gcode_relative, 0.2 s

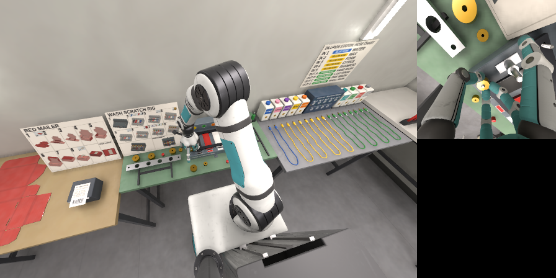R 499 160 75, 0 0 -100, -1 -100 0, 18, tips 0 -18 146, 89 -29 145, 6 11 145, -12 15 146, -89 -29 145. Base. Head -14 54. Camera 14 170 837, 56 -15 -81, -25 -97 0

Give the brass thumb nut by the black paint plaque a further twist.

G91 G1 X-2.0 Y0.0 Z0.0 A0.0 B0.0 C0.0 S3.2
M100 (thumb) -0.5 -17.5 13.0
M100 (middle) 9.9 9.7 9.3
M100 (ring) -4.8 18.8 12.5
